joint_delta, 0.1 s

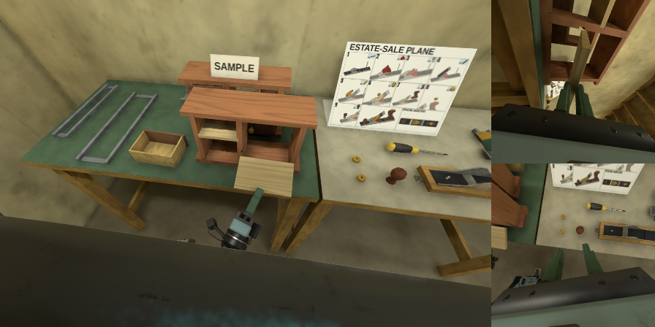R joints 69 82 -27 124 -95 89 19, 426 -403 304, 48 7 -87, 31 -94 10, 36. L joints 41 26 -88 105 -84 -68 12, 401 9 58, 91 -33 25, -26 0 96, 11. Torso joints 478. Base. Head 8 53. Camera 137 10 541, 60 8 -80, 14 -99 0

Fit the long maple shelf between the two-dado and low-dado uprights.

R500500500500500500500500 L523501497496518507507489
